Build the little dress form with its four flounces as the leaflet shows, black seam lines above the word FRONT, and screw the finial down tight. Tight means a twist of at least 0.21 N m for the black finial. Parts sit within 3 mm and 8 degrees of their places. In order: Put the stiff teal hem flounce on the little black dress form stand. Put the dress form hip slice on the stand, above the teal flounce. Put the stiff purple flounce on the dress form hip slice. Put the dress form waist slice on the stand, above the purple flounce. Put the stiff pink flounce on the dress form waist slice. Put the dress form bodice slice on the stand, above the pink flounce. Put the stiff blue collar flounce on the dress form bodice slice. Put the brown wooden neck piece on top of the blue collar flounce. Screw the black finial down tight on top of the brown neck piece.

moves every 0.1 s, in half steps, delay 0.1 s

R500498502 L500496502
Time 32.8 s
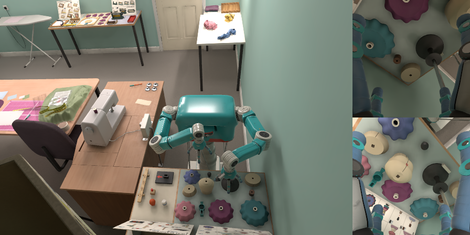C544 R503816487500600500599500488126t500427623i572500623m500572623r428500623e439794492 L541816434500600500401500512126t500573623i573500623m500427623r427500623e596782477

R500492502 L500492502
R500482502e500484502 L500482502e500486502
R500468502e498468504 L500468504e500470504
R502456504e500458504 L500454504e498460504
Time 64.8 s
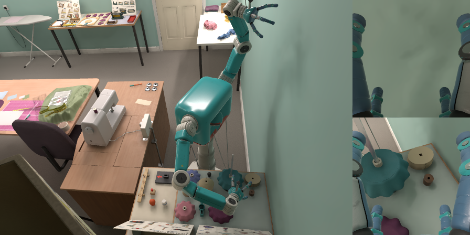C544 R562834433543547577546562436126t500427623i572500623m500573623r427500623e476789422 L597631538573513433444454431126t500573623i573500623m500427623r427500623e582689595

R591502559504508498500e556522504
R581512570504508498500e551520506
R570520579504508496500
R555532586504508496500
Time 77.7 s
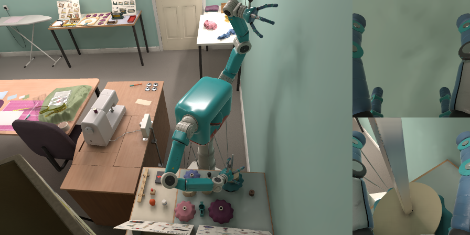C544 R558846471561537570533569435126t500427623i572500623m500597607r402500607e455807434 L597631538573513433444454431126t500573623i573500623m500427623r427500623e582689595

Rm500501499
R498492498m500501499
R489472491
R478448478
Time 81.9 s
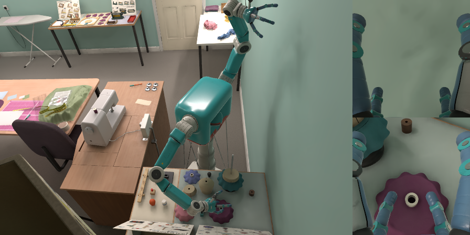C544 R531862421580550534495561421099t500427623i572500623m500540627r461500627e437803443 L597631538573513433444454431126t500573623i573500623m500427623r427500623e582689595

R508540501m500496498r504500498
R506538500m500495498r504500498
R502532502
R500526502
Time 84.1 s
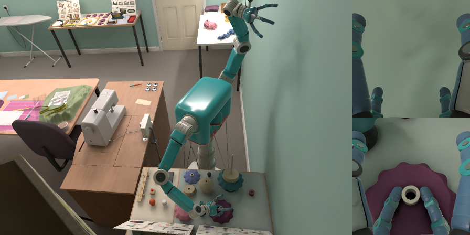C544 R533875421580550534495561421085t500427623i572500623m500525625r475500626e443812444 L597631538573513433444454431126t500573623i573500623m500427623r427500623e582689595

hold
Rr503500500
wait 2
Rm500497499
hold
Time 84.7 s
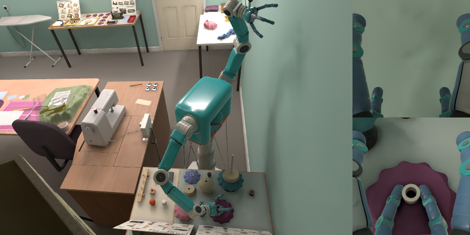C544 R533875421580550534495561421082t500427623i572500623m500522627r478500627e443812444 L597631538573513433444454431126t500573623i573500623m500427623r427500623e582689595

hold
hold
R500498500
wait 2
R500486500e497486492
R500472500
R500452500
R500440500
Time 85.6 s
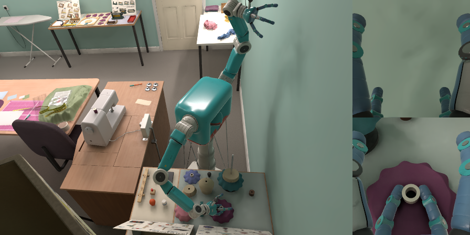C544 R533873421580550534495561421082t500427623i572500623m500522627r478500627e442809443 L597631538573513433444454431126t500573623i573500623m500427623r427500623e582689595

R502434500
R502442500
R500458500
R498476500
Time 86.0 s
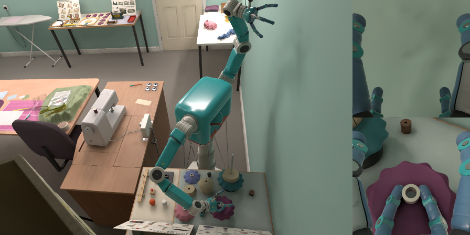C544 R533861421580550533494561421082t500427623i572500623m500522627r478500627e438801441 L597631538573513433444454431126t500573623i573500623m500427623r427500623e582689595

hold
R500494500
hold
hold
R505466510500494500500
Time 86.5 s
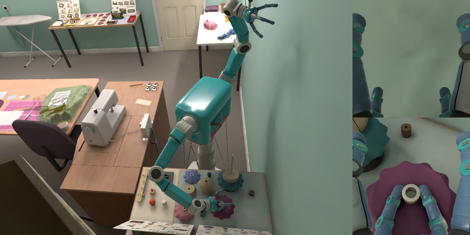C544 R533858421580550534494561421082t500427623i572500623m500522627r478500627e437799441 L597631538573513433444454431126t500573623i573500623m500427623r427500623e582689595

R507432519500486500500
R510408525498482500500e496432478
R512396529500480500500
R515388533500480500500e499440486
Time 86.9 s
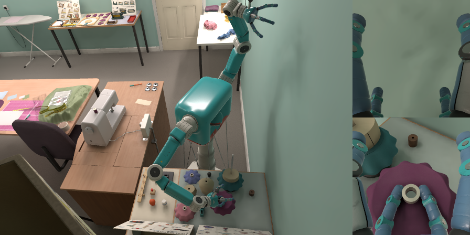C544 R534846425577551540501561421082t500427623i572500623m500522627r478500627e437791438 L597631538573513433444454431126t500573623i573500623m500427623r427500623e582689595

R515388533500480500500e503456490
R513388533500478500500e505454490
R513390533500478500500e511470489
R514390531502478500500e511474489
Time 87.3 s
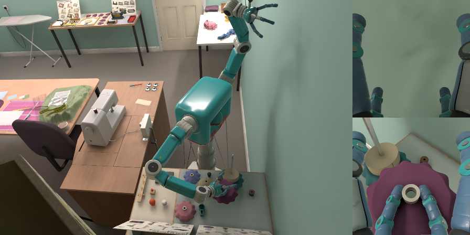C544 R537823432569551551513561421082t500427623i572500623m500522627r478500627e437779436 L597631538573513433444454431126t500573623i573500623m500427623r427500623e582689595

R516392531502480500500e523486484
R516392531500480500500e527484482
R515392533500478500500e533496480
R517402543500478500500e538490477
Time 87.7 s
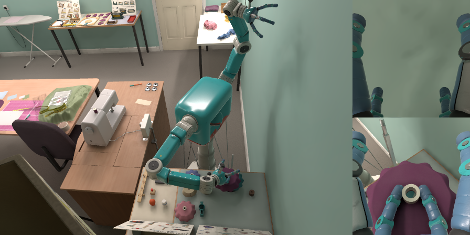C544 R540803438562551560523561424082t500427623i572500623m500522627r478500627e441774433 L597631538573513433444454431126t500573623i573500623m500427623r427500623e582689595

R524418556500476500500
R529446572500478500500
R534472580500480500500
R536490584502480500500
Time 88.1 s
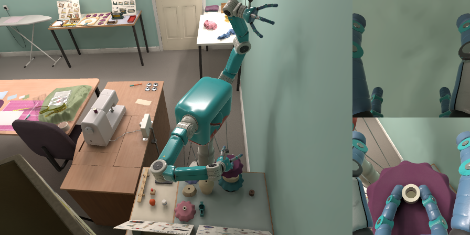C544 R545783451549552570536561429082t500427623i572500623m500522627r478500627e450771428 L597631538573513433444454431126t500573623i573500623m500427623r427500623e581689595

R536498582502482500500
R529512566500486500500
R520526547500490498500
R510538525500494498500
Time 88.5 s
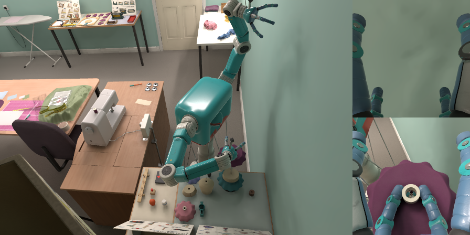C544 R553784467539552576545561435082t500427623i572500623m500522627r478500627e462776423 L597631538573513433444454431126t500573623i573500623m500427623r427500623e581689595

R503540508
R498532500
R498520500
R498510502
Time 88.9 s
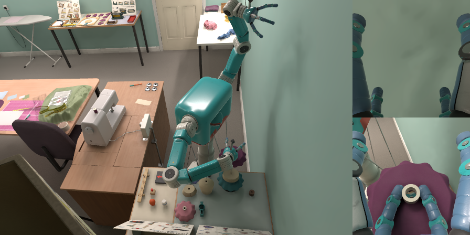C544 R554792471537552577547561436082t500427623i572500623m500522627r478500627e464781423 L597631538573513433444454431126t500573623i573500623m500427623r427500623e581689595

hold
hold
hold
R502500498498500502500
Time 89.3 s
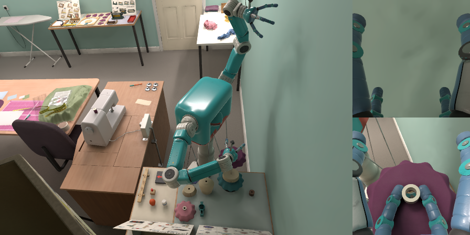C544 R554794471537552577547561436082t500427623i572500623m500522627r478500627e463782423 L597631538573513433444454431126t500573623i573500623m500427623r427500623e581689595

R504504498498498502500
R502510500
R500516500
R498518500
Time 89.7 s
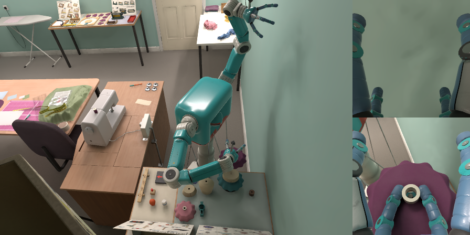C544 R554795470536553577547561436082t500427623i572500623m500522627r478500627e464783423 L597631538573513433444454431126t500573623i573500623m500427623r427500623e581689595

R500518500
R500518502
R500518500
R498518500
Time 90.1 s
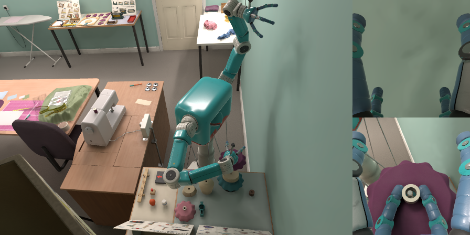C544 R554800470536552577547561436082t500427623i572500623m500522627r478500627e464785423 L597631538573513433444454431126t500573623i573500623m500427623r427500623e581689595

R498520500
R498532500
R500546500
R500558500
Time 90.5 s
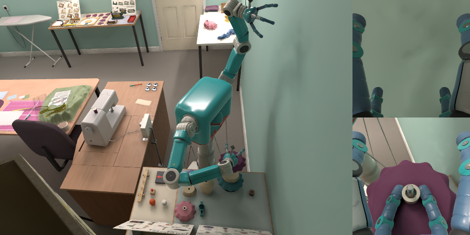C544 R554806470536552577547561436082t500427623i572500623m500522627r478500627e463788424 L597631538573513433444454431126t500573623i573500623m500427623r427500623e581689595

R500566500
R500570500
R500570498
R500570500
